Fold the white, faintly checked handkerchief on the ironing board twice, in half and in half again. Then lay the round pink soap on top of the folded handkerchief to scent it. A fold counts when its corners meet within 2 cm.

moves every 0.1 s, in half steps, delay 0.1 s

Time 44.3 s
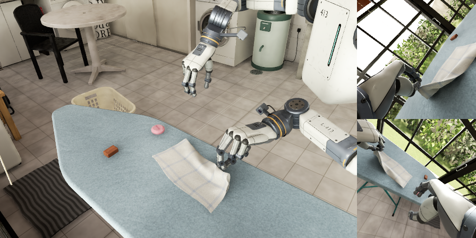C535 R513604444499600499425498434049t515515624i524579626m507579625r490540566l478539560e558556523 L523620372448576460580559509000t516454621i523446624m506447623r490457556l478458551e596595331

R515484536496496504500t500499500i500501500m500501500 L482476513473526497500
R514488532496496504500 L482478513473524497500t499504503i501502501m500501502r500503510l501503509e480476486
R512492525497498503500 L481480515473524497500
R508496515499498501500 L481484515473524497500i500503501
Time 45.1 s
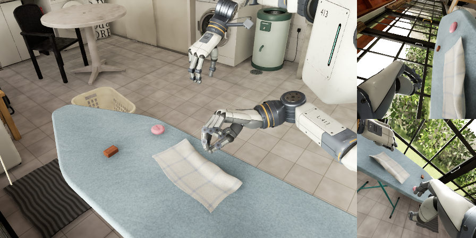C535 R518600454494600494427491432051t515514624i524580626m507580625r490540566l478539560e571554533 L514611378437562453578545456000t515458624i524448625m506448625r490460565l479461559e589587326

L500500500500500500500t500497499i499502500m500502499r500500497l501500497
Lt500499500m500501500r500500497l500500497
Li500502499l500500498
L504502498506494497500t500499499i500501499m500500499
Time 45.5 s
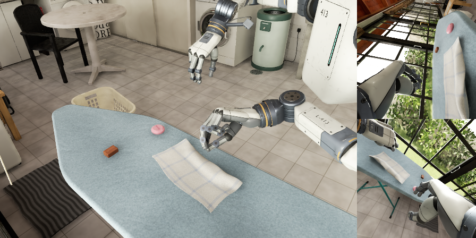C535 R518600454494600494427491432051t515514624i524580626m507580625r490540566l478539560e571554533 L513611378437561453577544453000t515457624i523448625m506449625r490460561l479461556e588586326

L508502497515482492500t501500500i500499500m500499500r500500502l500500502
L513504495522474491500t500510500i500490501m500490500r500500504l500500503
L514508497525474491500t500509501i501494500m500492501r500500504l500500503
L514510494525474491500t500513500i500487500m500488500r500499503l500500503
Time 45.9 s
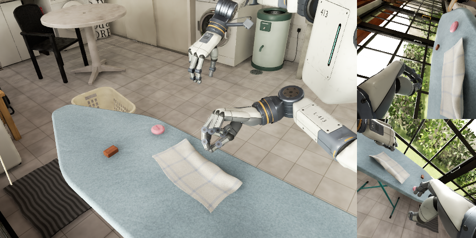C535 R518600454494600494427491432051t515514624i524580626m507580625r490540566l478539560e571554533 L515612378445568453583545467000t515459624i523446625m506447625r490460562l479461556e587589328

L514510494524474489500t500506500i500494500m500495500r500500502
L514510494524474489500t500508500i500491500m500492500
L513512495524474489500t500502500i500498500m500497500
L513514495524474489500t500507500i500494500m500493500
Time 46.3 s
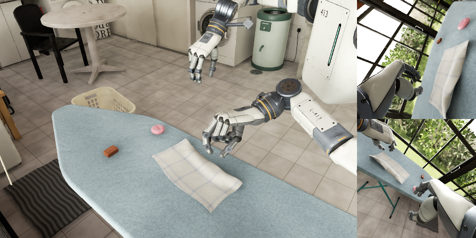C535 R518600454494600494427491432051t515514624i524580626m507580625r490540566l478539560e571554533 L519614377459581458590542493020t515471624i524435625m506436625r490460565l479461559e587593332

L514516494524472489500t500501500i500498500m500499500
L513516493524472489500t500506500i500495500m500495500
L513516493524474489500t500501500i500499500m500499500e500508508
L513518493524476489500t500505500i500496500m500495500
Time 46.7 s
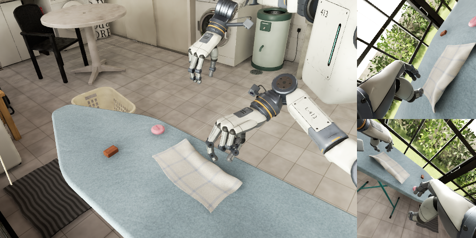C535 R518600454494600494427491432051t515514624i524580626m507580625r490540566l478539560e571554533 L522618376473591467592534519029t515475624i524431625m506431625r490460566l479461559e587597336

L514522491524474489500t500501500i500499500m500499500
L515526492524474489500t500504500i500496500m500496500
L515528492524474489500t500501500i500499500m500499500
L513528493524474489500t500503500i500497500m500498500
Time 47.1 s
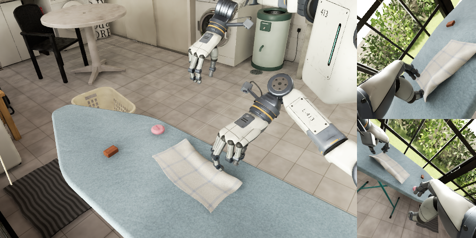C535 R518600454494600494427491432051t515514624i524580626m507580625r490540566l478539560e571554533 L526623375486597481588521542036t515479624i524428625m506427625r490460566l479461559e589600338

L513530493524474489500m500499500
L511522494515480492500
L506510497
L501502499501498499500
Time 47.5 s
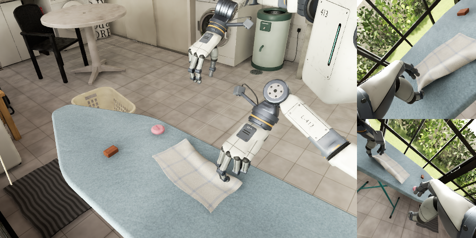C535 R518600454494600494427491432051t515514624i524580626m507580625r490540566l478539560e571554533 L529629374494600495580507560041t515481624i524425625m506425625r490460566l479461559e593602339

hold
hold
L499510501
L497524503
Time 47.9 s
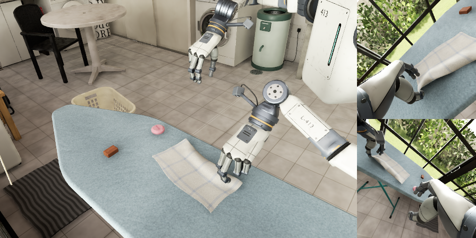C535 R518600454494600494427491432051t515514624i524580626m507580625r490540566l478539560e571554533 L529629374495600496579506560041t515481624i524425625m506425625r490460566l479461559e593602339

L497528503
L499524501
L500520500
L500516500
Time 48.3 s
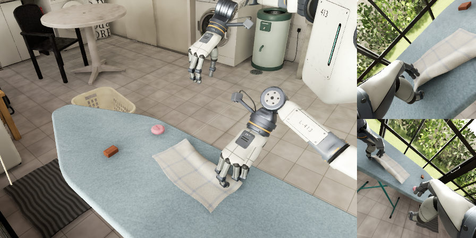C535 R518600454494600494427491432051t515514624i524580626m507580625r490540566l478539560e571554533 L529635374495600496580506560041t515481624i524425625m506425625r490460566l479461559e594603340

L500510500
Lt500499500i500502500m500501500
L500504500t501496500m500502500
L499504499t501492499i499504499m500504499r500500498l500500498
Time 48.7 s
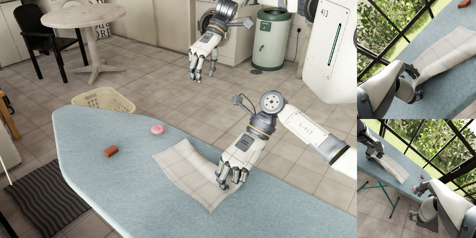C535 R518600454494600494427491432051t515514624i524580626m507580625r490540566l478539560e571554533 L529637374495600496580506560040t514481624i524426625m506426625r490460566l479461559e595603340

L497504497t502487498i499506499m500506498r500500497l501500497
L494502495499500501500t502484497i499507499m500507498
L494502495t501490498m500504499r500500497l501499497
L496500496497500503500t500492498i500505499m500505499r500500497
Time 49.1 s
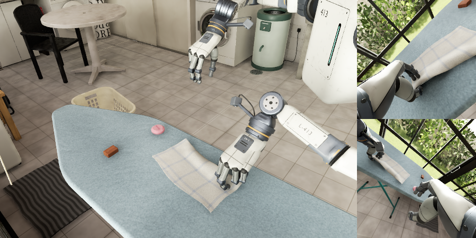C535 R518600454494600494427491432051t515514624i524580626m507580625r490540566l478539560e571554533 L528637374495600496580507560020t516468622i523432624m506432623r490460563l479461557e595603340

L497500497t500494499i500505499m500504499l500500498
L496500499500500503500m500504499r500500497l500500498
L494500497500500503500t500496500i500503500m500503500l500500498
L497500497497500503500t500496500i500503500m500504501r500499497l500499498
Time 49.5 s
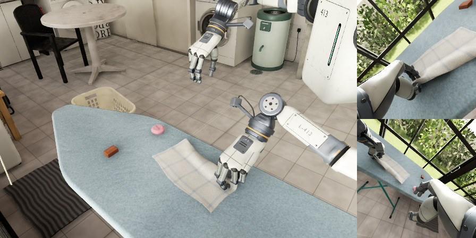C535 R518600454494600494427491432051t515514624i524580626m507580625r490540566l478539560e571554533 L527637373493600495579509560009t516461621i523438623m506437622r490460559l479460554e595603340

L497500497497500503500i500503500m500503500l500499498
L497500497497500503500t500496499i500504500m500504500
L497500497497500503500t500496499i500504499m500504499r499499499l500499499
L497500497497500503500t500496499i500504500l500499499
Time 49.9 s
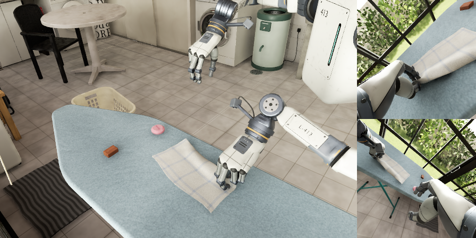C535 R518600454494600494427491432051t515514624i524580626m507580625r490540566l478539560e571554533 L526637372491599493579512560002t516458621i523441624m506441623r490459557l478459552e596603339

L497500497497500503500t500496499m500503499r499499499
Li499503500r500498499
L500500500500500503500t500495499i499504499m500504500
L497500500499500504500
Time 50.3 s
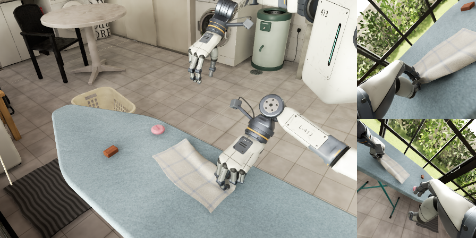C535 R518600454494600494427491432051t515514624i524580626m507580625r490540566l478539560e571554533 L526637372489599491579514560000t516458621i523442624m506442623r490458556l478458551e596603339

L497500500497500503500t500494498i500505498
Lt500493498m500504499
L500498500499500501500
L500494500497500506500i499505499
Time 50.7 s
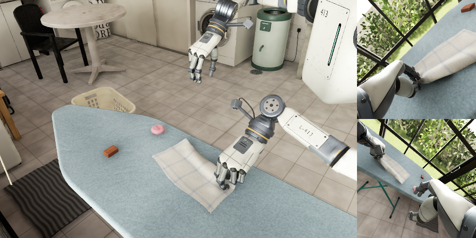C535 R518600454494600494427491432051t515514624i524580626m507580625r490540566l478539560e571554533 L526637372487599490579516559000t516458622i523443624m506443624r490457556l478458551e596603340

L500488500496500507500t500492497m499505498
L500484500493500510500i499506498
L500478500489500514500e496498499
L501476501486500517500i499506498m500505498e496500499
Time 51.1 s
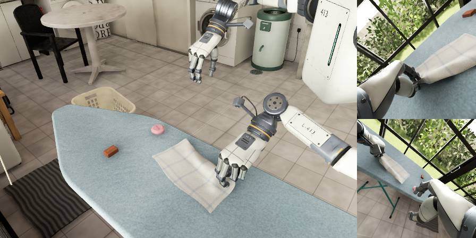C535 R518600454494600494427491432051t515514624i524580626m507580625r490540566l478539560e571554533 L525634372481597486577524559000t516458622i523443625m506444624r490457556l478458551e596603340

L500482503489500514500
L500492503
Lt500491497
hold
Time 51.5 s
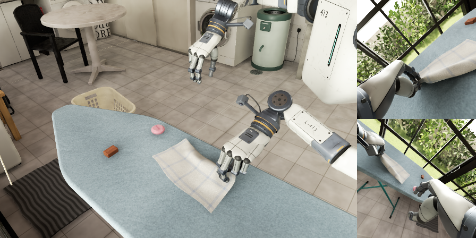C535 R518600454494600494427491432051t515514624i524580626m507580625r490540566l478539560e571554533 L525631372473594480575534557000t516458622i523443625m506444624r490457556l478458551e596603340

hold
L500500500499502501500i499507498
L497492503489508509500
L494484503479514516500
L492480506476518516500m500506498
L490482507476520516500
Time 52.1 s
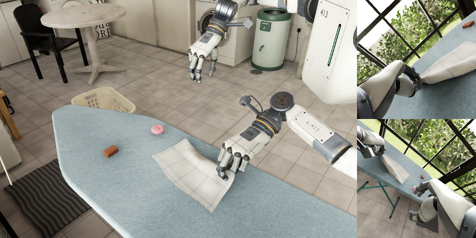C535 R518600454494600494427491432051t515514624i524580626m507580625r490540566l478539560e571554533 L524629372466590474576543549000t516458622i523444625m506444624r490457556l478458551e596603339

L489482506475522512500t500490496
L487480505476524508500
L486480506477524504500
L487480507477524501500
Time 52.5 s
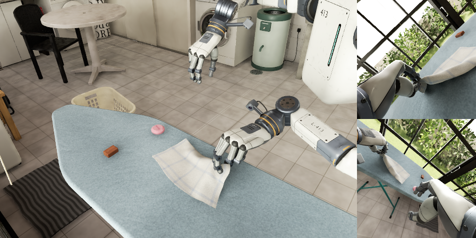C535 R518600454494600494427491432051t515514624i524580626m507580625r490540566l478539560e571554533 L521624373454581464578557527000t517458623i523444625m507445625r490457556l478458551e595600336

L486480509476524499500
L485478510474526498500
L485480510473526497500e484476482
L485482510473524497500e483476484
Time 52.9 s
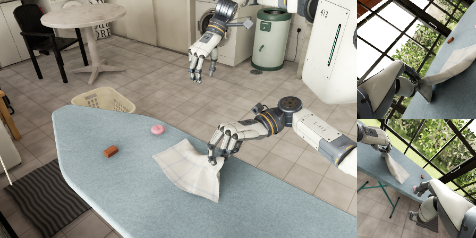C535 R518600454494600494427491432051t515514624i524580626m507580625r490540566l478539560e571554533 L518619375447574459581559501000t516458623i523444625m507445625r490457556l478458551e593596332

L485482510473524497500
L485484510474524495500
L483484512474524495500
L483488512476522496500
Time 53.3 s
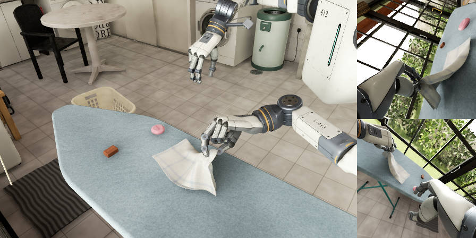C535 R518600454494600494427491432051t515514624i524580626m507580625r490540566l478539560e571554533 L514615377441567454581553474000t516458623i523444625m507445625r490457556l478458551e590591329

L485488513474522495500
L485490513474522492500
L483490515474522489500
L483490515474522489500
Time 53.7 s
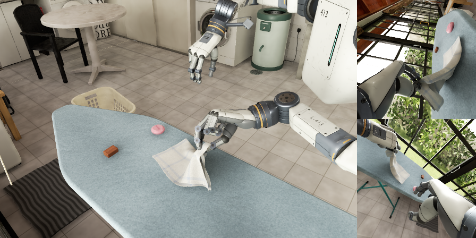C535 R518600454494600494427491432051t515514624i524580626m507580625r490540566l478539560e571554533 L510612379437561452577542452000t516458623i523444625m507445625r490457556l478458551e587588328

L483490515474522487500
L482490516475520485500
L481492518475520485500
L484496517475522485500
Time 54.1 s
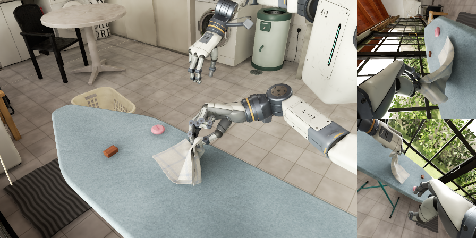C535 R518600454494600494427491432051t515514624i524580626m507580625r490540566l478539560e571554533 L506610383435558451571523433000t516458623i523444625m507445625r490457556l478458551e582584327

L485496516475522485500
L485496519474520484500
L484500520474520484500e461480515
L484502520475522485500e464478515
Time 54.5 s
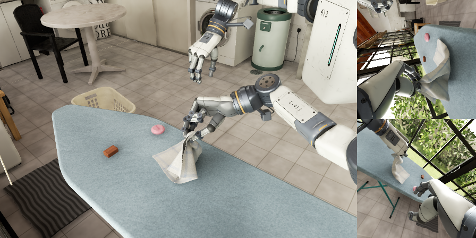C535 R518600454494600494427491432051t515514624i524580626m507580625r490540566l478539560e571554533 L503609386434556450561501421000t516458623i523444625m507445625r490457556l478458551e575581329

L482502519477522484500
L485504519477520484500
L485504522477520484500
L484506523477520484500
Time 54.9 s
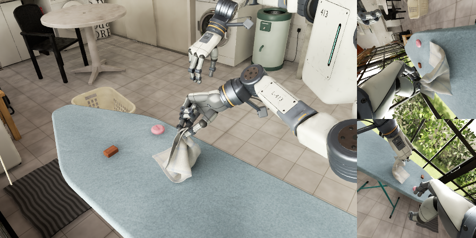C535 R518600454494600494427491432051t515514624i524580626m507580625r490540566l478539560e571554533 L499609391433555450546478414000t516458623i523444625m507445625r490457556l478458551e567576332

L484508523475520482500
L484508523477520481500
L487510523477518481500
L487510523478518482500
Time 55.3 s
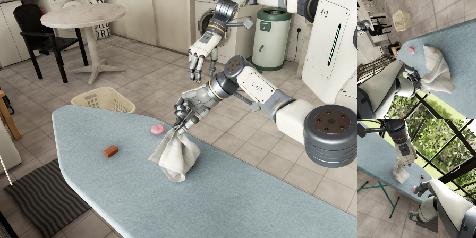C535 R518600454494600494427491432051t515514624i524580626m507580625r490540566l478539560e571554533 L495611396433555450529458414000t516458623i523444625m507445625r490457556l478458551e559573338

L492506514488512489500
hold
L500500500500500500500
hold
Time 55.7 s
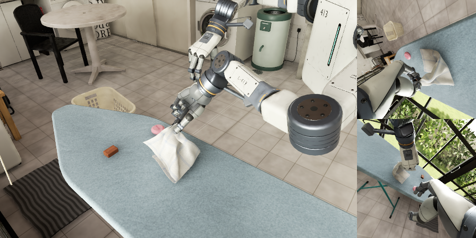C535 R518600454494600494427491432051t515514624i524580626m507580625r490540566l478539560e571554533 L493612399434556450517447417000t516458623i523444625m507445625r490457556l478458551e555571343

hold
hold
hold
hold
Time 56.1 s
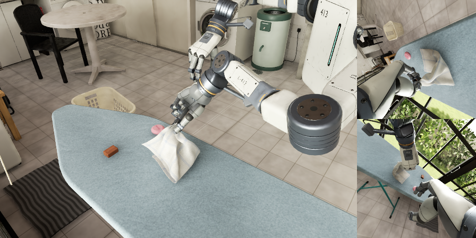C535 R518600454494600494427491432051t515514624i524580626m507580625r490540566l478539560e571554533 L493612399434556450517447417000t516458623i523444625m507445625r490457556l478458551e554571343

hold
hold
hold
hold
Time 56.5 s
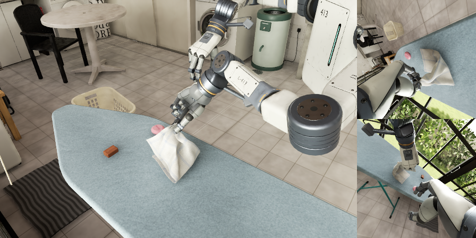C535 R518600454494600494427491432051t515514624i524580626m507580625r490540566l478539560e571554533 L493612399434556450517447417000t516458623i523444625m507445625r490457556l478458551e555571343

hold
hold
hold
hold
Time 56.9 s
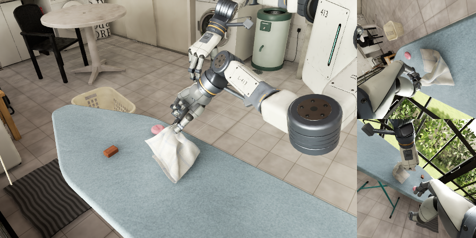C535 R518600454494600494427491432051t515514624i524580626m507580625r490540566l478539560e571554533 L493612399434556450517447417000t516458623i523444625m507445625r490457556l478458551e555571343

hold
hold
hold
hold
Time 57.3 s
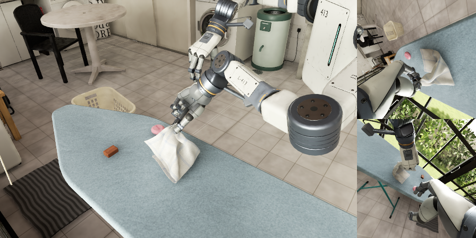C535 R518600454494600494427491432051t515514624i524580626m507580625r490540566l478539560e571554533 L493612399434556450518447417000t516458623i523444625m507445625r490457556l478458551e555571343

L500498500488508492500
L500498503478518485500
L502498504475520482500
L500498503475520482500
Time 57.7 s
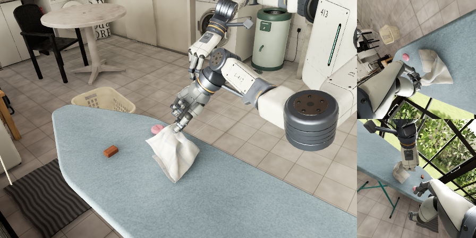C535 R518600454494600494427491432051t515514624i524580626m507580625r490540566l478539560e571554533 L493612399434556450509440421000t516458623i523444625m507445625r490457556l478458551e553569345

L500498503475520482500
L500498503475520482500
L500498503475520482500
L500500503477520481500
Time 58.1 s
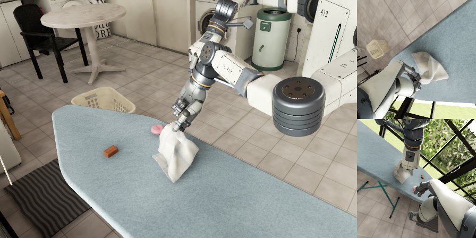C535 R518600454494600494427491432051t515514624i524580626m507580625r490540566l478539560e571554533 L493612400434555450489426434000t517458623i523444625m507445625r490457556l478458551e548565350

L500502503477520481500
L499502501475522482500
L499502501475522482500
L499502501477518484500
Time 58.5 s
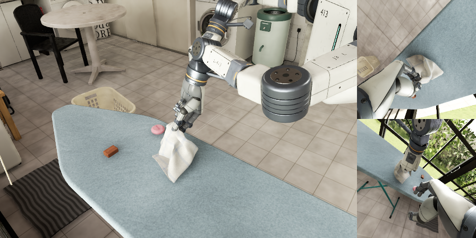C535 R518600454494600494427491432051t515514624i524580626m507580625r490540566l478539560e571554533 L493612400434556450468419451000t517458623i523444625m507445625r490457556l478458551e545563356

L499502501486510489500
hold
hold
hold
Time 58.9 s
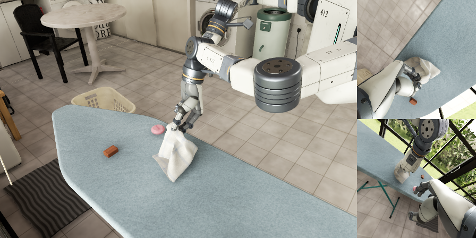C535 R518600454494600494427491432051t515514624i524580626m507580625r490540566l478539560e571554533 L493612400434556450457417464000t517458623i523444625m507445625r490457556l478458551e543561361

L496500496493500513500
L491500492487498526500
L488500489485498530500
L490500490487498526500
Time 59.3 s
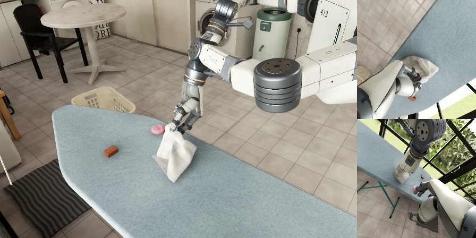C535 R518600454494600494427491432051t515514624i524580626m507580625r490540566l478539560e571554533 L492612399429547447466412468000t517458623i523444625m507445625r490457556l478458551e543561361

L494500495491500516500
L499500499
hold
hold
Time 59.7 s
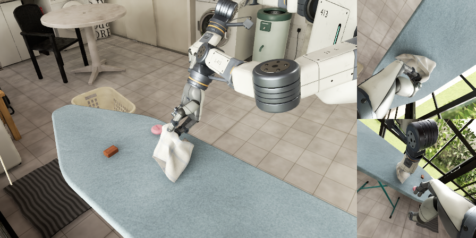C535 R518600454494600494427491432051t515514624i524580626m507580625r490540566l478539560e571554533 L490611398425534444477406474000t517458623i523444625m507445625r490457556l478458551e543562362

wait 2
L496496472505500489500e505486474
L491494448509502478500
L490504458509502478500
L495518485505502483500
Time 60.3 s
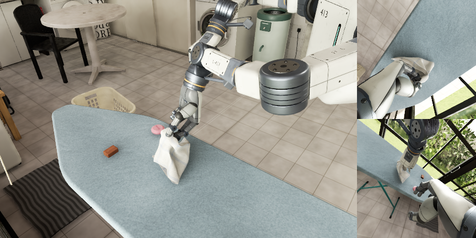C535 R518600454494600494427491432051t515514624i524580626m507580625r490540566l478539560e571554533 L489611391428544446468410470000t517458623i523444625m507445625r490457556l478458551e544560356

L502524504501502487500
L506524511501502490500
L504516507
L502506504501502499500
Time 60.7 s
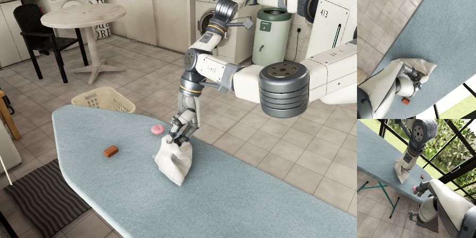C535 R518600454494600494427491432051t515514624i524580626m507580625r490540566l478539560e571554533 L490616391432551448459414469000t517458623i523444625m507445625r490457556l478458551e545561357

hold
hold
hold
L506502517503500494500
L514504535507500490500
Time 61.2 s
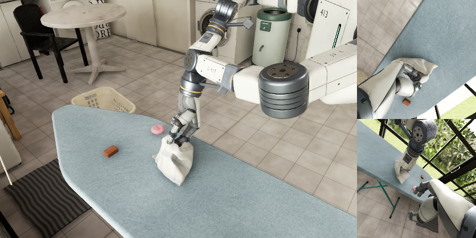C535 R518600454494600494427491432051t515514624i524580626m507580625r490540566l478539560e571554533 L490617392431552449459414469000t517458623i523444625m507445625r490457556l478458551e545562357

L515508539508500488500
L515514536510500487500
L512522534511500486500
L509526531512500484500
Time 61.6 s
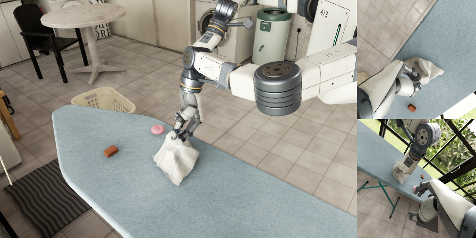C535 R518600454494600494427491432051t515514624i524580626m507580625r490540566l478539560e571554533 L493619400436560452452420464000t517458623i523444625m507445625r490457556l478458551e543563361

L509530528515500481500
L506528525516500480500
L505528521515500478500
L503528520515500478500
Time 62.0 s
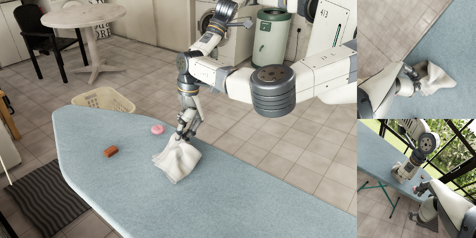C535 R518600454494600494427491432051t515514624i524580626m507580625r490540566l478539560e571554533 L495626406445573459442432456000t517458623i523444625m507445625r490457556l478458551e543567365

L502526516516500480500
L502524513516500480500
L502516507510500487500
hold
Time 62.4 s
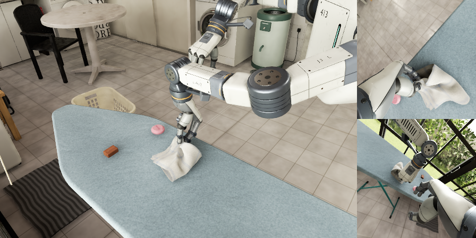C535 R518600454494600494427491432051t515514624i524580626m507580625r490540566l478539560e571554533 L496632410458585469432448448000t517458623i523444625m507445625r490457556l478458551e543570370

hold
hold
L501500501500500500500
L503500503
L504500504
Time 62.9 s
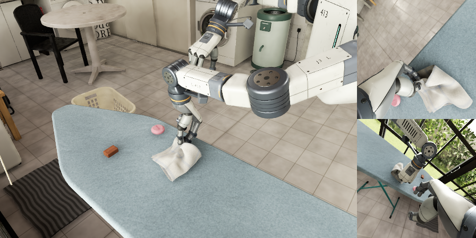C535 R518600454494600494427491432051t515514624i524580626m507580625r490540566l478539560e571554533 L496633411460586470431449448000t517458623i523444625m507445625r490457556l478458551e543571370

L504502504
L503502503
L501500501
hold
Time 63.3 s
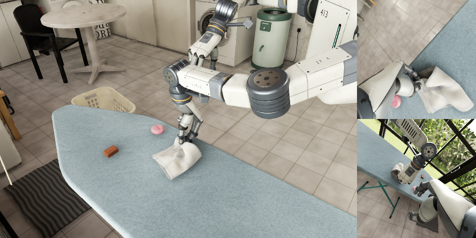C535 R518600454494600494427491432051t515514624i524580626m507580625r490540566l478539560e571554533 L497633411460586470431450448000t517458623i523444625m507445625r490457556l478458551e543571370

hold
hold
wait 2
Lt500495498i500504498m499502498r500501502l500501501
Lt499504501i500498500m499497500r500501504l501502505
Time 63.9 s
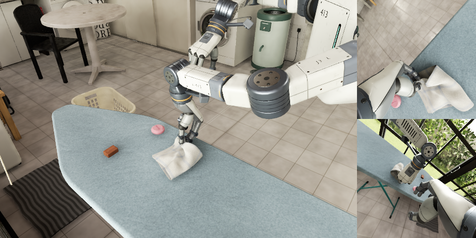C535 R518600454494600494427491432051t515514624i524580626m507580625r490540566l478539560e571554533 L497633411460586470431450448000t517458623i523444625m507445625r490457556l478458551e543571370

Lt498510502i500494501m500493501r500503507l500501505
Lt499511502i500493501m500493501r500502508l501502507
Lr500501505
Lt500503500i500498500r500500502
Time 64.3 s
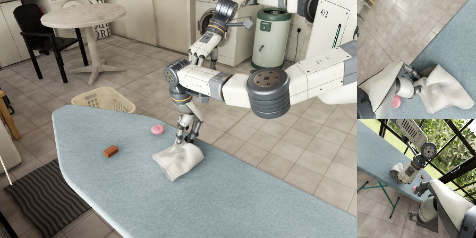C535 R518600454494600494427491432051t515514624i524580626m507580625r490540566l478539560e571554533 L497633411460586470431450448014t515467624i523438626m506438625r490460564l479461557e543571370

Lr500500501l500500501
Lt500503500i500497500m500497500r500500501
L504498504501500496500
L507496507503500491500t500506500i500495500m500495500
L512492508505500491500t500505500i500496500m500495500
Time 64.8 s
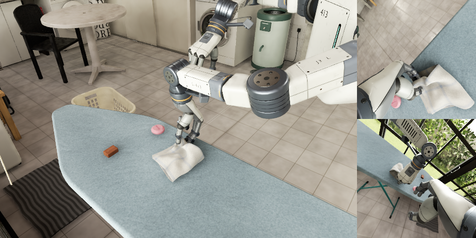C535 R518600454494600494427491432051t515514624i524580626m507580625r490540566l478539560e571554533 L498633412461587470431451448021t515471624i523435626m506435625r490460566l479461559e543571371

L513486510507498496500t500505500i500496500
L517476511511490497500t500506500i500494500m500494500
L519466512514482497500
L517460511516474498500t500506500i500494500m500494500
